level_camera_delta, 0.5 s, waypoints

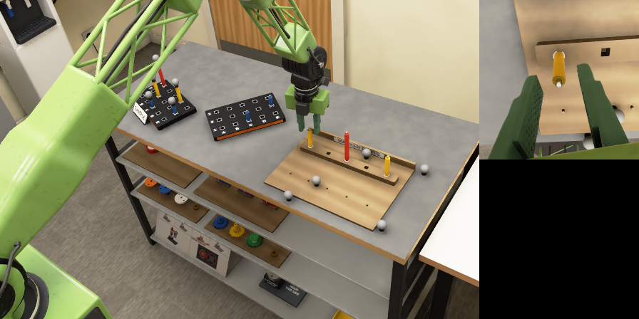R 59 949 1104, 0 100 0, 89 0 -46, 36. Base. Camera 1034, -10 68 73, 99 15 0

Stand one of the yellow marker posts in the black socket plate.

R501521501500500500464
